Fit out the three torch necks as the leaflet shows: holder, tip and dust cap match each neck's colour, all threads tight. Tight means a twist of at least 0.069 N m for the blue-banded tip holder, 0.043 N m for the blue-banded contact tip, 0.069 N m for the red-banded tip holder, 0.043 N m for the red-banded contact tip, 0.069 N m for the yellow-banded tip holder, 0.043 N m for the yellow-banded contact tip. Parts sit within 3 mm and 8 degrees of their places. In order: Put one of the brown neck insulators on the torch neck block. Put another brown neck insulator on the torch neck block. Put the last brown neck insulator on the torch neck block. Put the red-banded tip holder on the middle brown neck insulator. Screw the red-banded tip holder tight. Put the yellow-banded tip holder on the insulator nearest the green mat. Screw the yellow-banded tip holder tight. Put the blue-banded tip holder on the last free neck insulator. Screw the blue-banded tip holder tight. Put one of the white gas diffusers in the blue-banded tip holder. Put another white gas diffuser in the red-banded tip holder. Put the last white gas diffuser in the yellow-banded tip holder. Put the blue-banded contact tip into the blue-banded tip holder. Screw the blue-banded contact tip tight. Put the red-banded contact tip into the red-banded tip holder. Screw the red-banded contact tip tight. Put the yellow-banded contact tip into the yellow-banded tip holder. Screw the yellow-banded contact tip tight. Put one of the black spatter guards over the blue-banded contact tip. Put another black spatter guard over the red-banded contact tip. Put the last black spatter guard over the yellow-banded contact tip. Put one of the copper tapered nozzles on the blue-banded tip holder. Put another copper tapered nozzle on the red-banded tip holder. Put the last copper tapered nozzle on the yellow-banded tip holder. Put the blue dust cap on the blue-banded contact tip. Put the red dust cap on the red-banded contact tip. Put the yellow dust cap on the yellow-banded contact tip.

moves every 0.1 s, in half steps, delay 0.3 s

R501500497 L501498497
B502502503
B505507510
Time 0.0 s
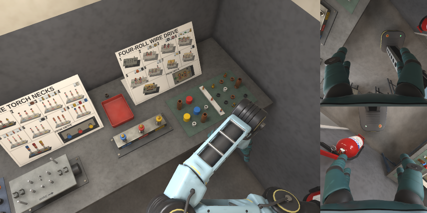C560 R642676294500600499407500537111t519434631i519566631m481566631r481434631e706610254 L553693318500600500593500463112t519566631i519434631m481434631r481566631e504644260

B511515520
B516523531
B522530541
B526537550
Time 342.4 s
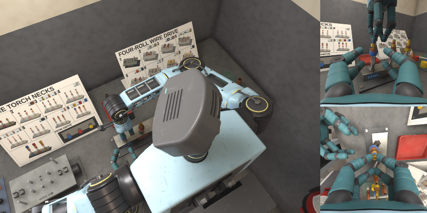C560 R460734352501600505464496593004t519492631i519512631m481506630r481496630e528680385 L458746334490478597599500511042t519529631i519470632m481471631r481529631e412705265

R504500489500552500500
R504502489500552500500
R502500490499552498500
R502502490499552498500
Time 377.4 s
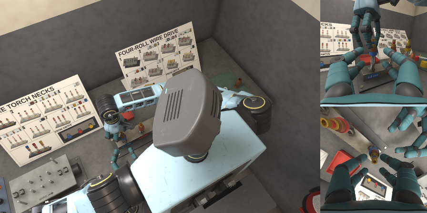C560 R451739352500600500481500402026t519479630i519522631m481521631r481479631e524693376 L458746334490478597599500511042t519529631i519470632m481471631r481529631e412705265

R509500481500388500500
R511500484500388500500
R512500484500388500500
R514500487500388500500
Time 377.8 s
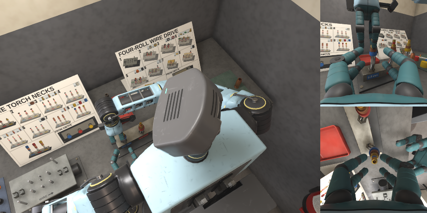C560 R452739349500600500549500413026t519479630i519522631m481521631r481479631e523690377 L458746334490478597599500511042t519529631i519470632m481471631r481529631e412705265

R517498488500388500500
R517498490500388500500
R521498493501388502500
R522498495500386500500e510492513
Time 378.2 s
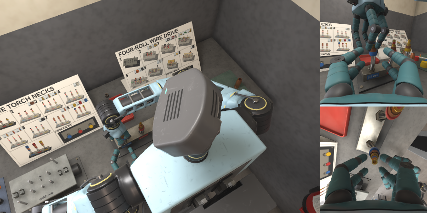C560 R453739347500600500587500451026t519479630i519522631m481521631r481479631e523687379 L458746334490478597599500511042t519529631i519470632m481471631r481529631e412705265

R522498499500386500500
R521498502500388500500
R521500504500388500500
R520498506500388500500
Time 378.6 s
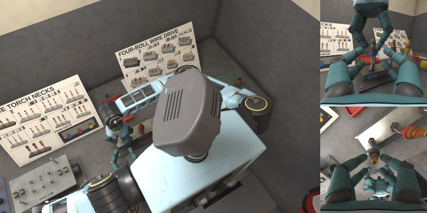C560 R456739346499600500599501512026t519479630i519522631m481521631r481479631e525685381 L458746334490478597599500511042t519529631i519470632m481471631r481529631e412705265

R519498509500388500500
R516498511500388500500
R514498516500388500500
R512498517500388500500
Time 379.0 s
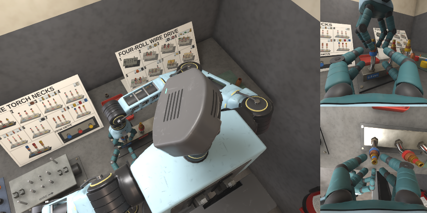C560 R459739347499600500573501568026t519479630i519522631m481521631r481479631e526682383 L458746334490478597599500511042t519529631i519470632m481471631r481529631e412705265

R509498516500386500500
R507498516501386502500
R503500516500388500500
R500500520501388502500
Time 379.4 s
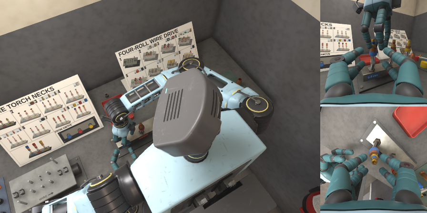C560 R460739350499600500519501598026t519479630i519522631m481521631r481479631e528680386 L458746334490478597599500511042t519529631i519470632m481471631r481529631e412705265

R497500519500388500500
R496498517500388500500
R494496516500388500500
R490496513501388502500
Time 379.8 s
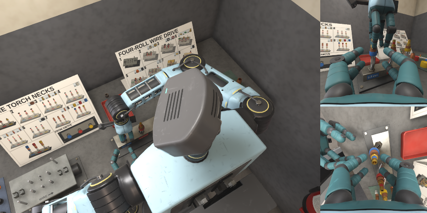C560 R460739353499600499458500591026t519479630i519522631m481521631r481479631e529677387 L458746334490478597599500511042t519529631i519470632m481471631r481529631e412705265

R488498512501386502500e491496495
R486500508503390501500e490498491
R487500506502404499500
R491500504502424499500
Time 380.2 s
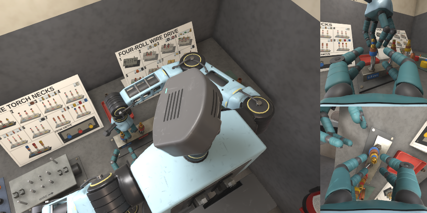C560 R459739355500600499413500549026t519479630i519522631m481521631r481479631e528675387 L458746334490478597599500511042t519529631i519470632m481471631r481529631e412705265

R496500502500452500500
hold
hold
hold
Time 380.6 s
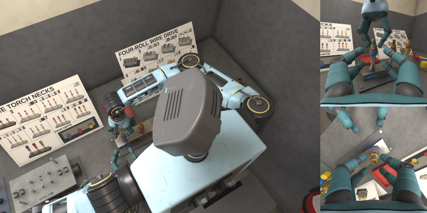C560 R456739356500600500400500504026t519479630i519522631m481521631r481479631e527675385 L458746334490478597599500511042t519529631i519470632m481471631r481529631e412705265

hold
hold
R504502498
hold
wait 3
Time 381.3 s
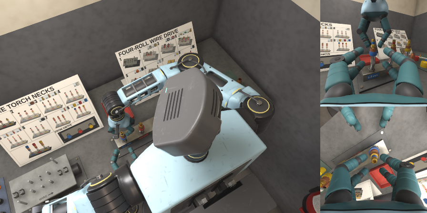C560 R456739356500600500400500500026t519479630i519522631m481521631r481479631e527675386 L458746334490478597599500511042t519529631i519470632m481471631r481529631e412705265

R501498497
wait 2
R504500498
Rt499503500i500495500m500495500r500504500
hold
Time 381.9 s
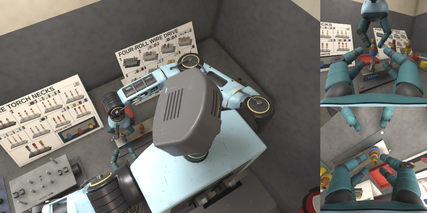C560 R456739356500600500400500500026t519479630i519522631m481521631r481479631e526675385 L458746334490478597599500511042t519529631i519470632m481471631r481529631e412705265

Rt500503500
Rt500503500i500495500m500495500r500504500
Rt500503500i500495500m500495500r500504500
Rt500503501i500501500
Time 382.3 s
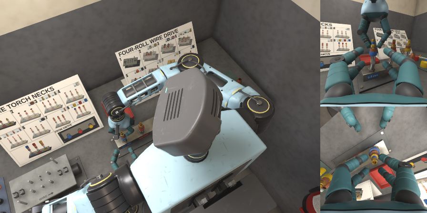C560 R456740356500600500400500500019t518482630i519518631m481517631r481482631e527675385 L458746334490478597599500511042t519529631i519470632m481471631r481529631e412705265

Rt500503501i500501500m500495501r500504501
Rt500504500m500495500r500504500
Rt500505500m500495500r500504500
Rt500501500m500494500r500505500
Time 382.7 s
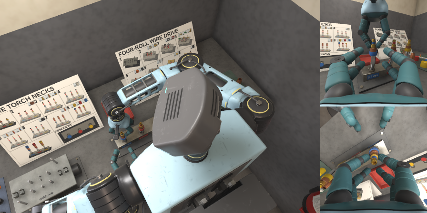C560 R456740356500600500400500501016t518485631i519517631m481512631r481486631e527675385 L458746334490478597599500511042t519529631i519470632m481471631r481529631e412705265

Rm500495500r500505500
Rr500505500
Rr500505500
Rt500509497i500488496m500489494r500510495
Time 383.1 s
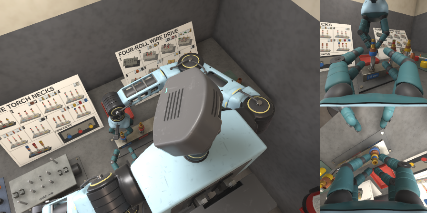C560 R457740356500600500400500500015t518487632i519518631m481506631r481491631e527675385 L458746334490478597599500511042t519529631i519470632m481471631r481529631e412705265

Rt500516493i500476490m500478487r500521488
R502498499t500522489i500468483m500469479r500528480
Rm500471480
Rm500471480r500528481
hold
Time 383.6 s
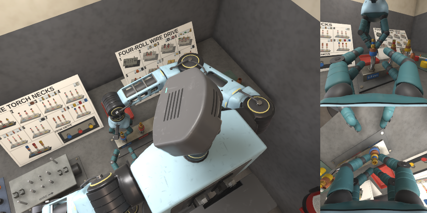C560 R457740356500600500400500500011t518488631i519516631m481505631r481494631e527675385 L458746334490478597599500511042t519529631i519470632m481471631r481529631e412705265

Rr500527482
R502498499500504500500
R506498499500524500500
R512498497500550500500
R514498496500568500500
R515498494500578500500
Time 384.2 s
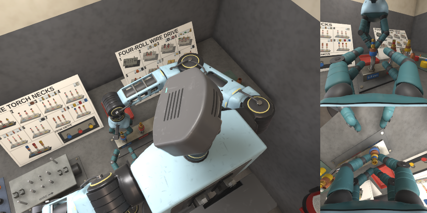C560 R457740356500600500400500503010t518489631i519515631m481504631r481494630e527675385 L458746334490478597599500511042t519529631i519470632m481471631r481529631e412705265

R514498492500580500500
R513498490500580500500
R513498490498580501500
R510498489498580501500
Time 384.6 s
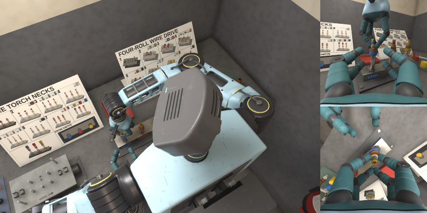C560 R458740355500600500407500537010t518489631i519515631m481504631r481494630e528676386 L458746334490478597599500511042t519529631i519470632m481471631r481529631e412705265

R510498487498582501500
R510498487500580500500
R507498486500580500500
R507498486500580500500
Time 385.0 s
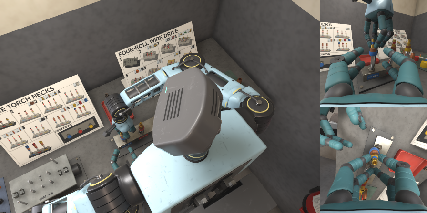C560 R460740353500600499436500577010t518489631i519515631m481504631r481494630e529677387 L458746334490478597599500511042t519529631i519470632m481471631r481529631e412705265

R506500484500580500500
R504500485500580500500e498516495
R502500484500580500500
R502498484500580500500
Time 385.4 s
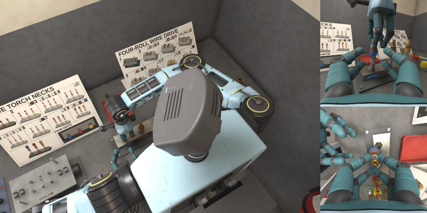C560 R460740352500600500471500596010t518489631i519515631m481504631r481494630e528678386 L458746334490478597599500511042t519529631i519470632m481471631r481529631e412705265

R500498485500580500500
R498498486500580500500
R496498486500580500500
R496500486501580502500
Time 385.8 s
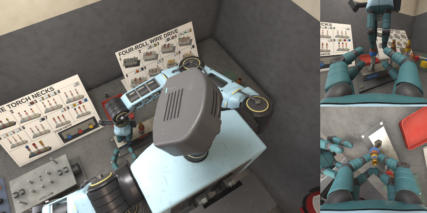C560 R460740349500600500521500598010t518489630i519516631m481504631r481494630e528680385 L458746334490478597599500511042t519529631i519470632m481471631r481529631e412705265

R494500487501580502500
R495498489499580503500
R493498490498580501500
R492498491498580501500
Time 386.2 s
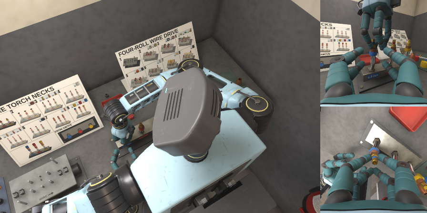C560 R459740348499600500561500579010t518489630i519516631m481504631r481494630e527682384 L458746334490478597599500511042t519529631i519470632m481471631r481529631e412705265

R490498493500582500500
R490498493500582500500e491516484
R489498496500580500500e491516484
R489498496500580500500e492516486
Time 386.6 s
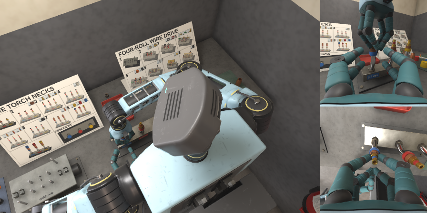C560 R457740346499600500590501545010t518489630i519515631m481504631r481494630e525683382 L458746334490478597599500511042t519529631i519470632m481471631r481529631e412705265

R488498499500580500500
R489498500500580500500
R490498502501580502500
R491496504501580502500
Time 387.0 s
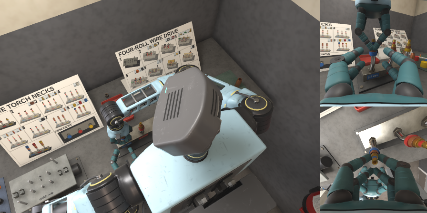C560 R455740346500600500600500501010t518489630i519515631m481504631r481494630e524686380 L458746334490478597599500511042t519529631i519470632m481471631r481529631e412705265

R492496506501580502500
R492496508500580500500
R492496508500580500500
R493496510500580500500
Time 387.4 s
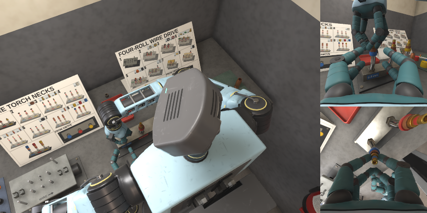C560 R453740347499600500593501463010t518489631i519515631m481504631r481494630e523687379 L458746334490478597599500511042t519529631i519470632m481471631r481529631e412705265

R495498509500580500500i500469482
R496498511500580500500
R497498512500582500500
R499496512500582500500e500516491
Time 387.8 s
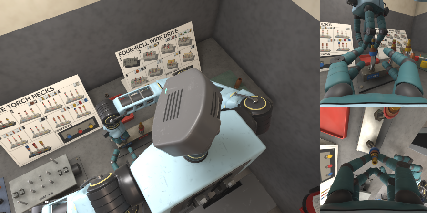C560 R452740348500600500568500426010t518489630i519515631m481504631r481494630e523688378 L458746334490478597599500511042t519529631i519470632m481471631r481529631e412705265

R500498511500580500500
R501498513500580500500
R503498512500580500500
R505498511502580499500
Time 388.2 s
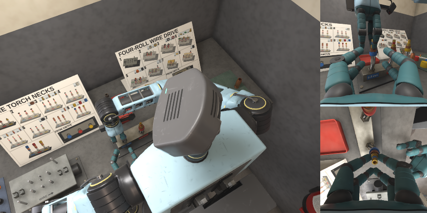C560 R451740350500600500528500404010t518489630i519515631m481504631r481494630e523691377 L458746334490478597599500511042t519529631i519470632m481471631r481529631e412705265

R505498511500580500500
R507498510500580500500
R507498510500580500500
R508498508500576500500
